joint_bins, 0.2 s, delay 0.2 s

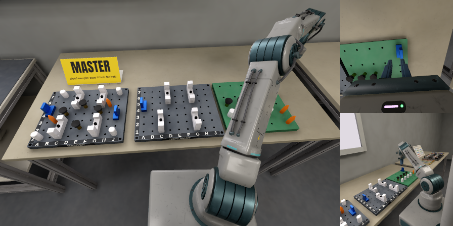R joints 19 55 -38 51 31 81 -52, 610 -380 142, 0 1 -100, 6 -100 -1, 23. Torso joints 494. Base. Head -1 54. Camera -4 148 645, 58 -1 -81, -1 -100 0

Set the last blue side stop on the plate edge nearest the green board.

128 131 129 130 128 124 127 52 128 128 128 128 128 128
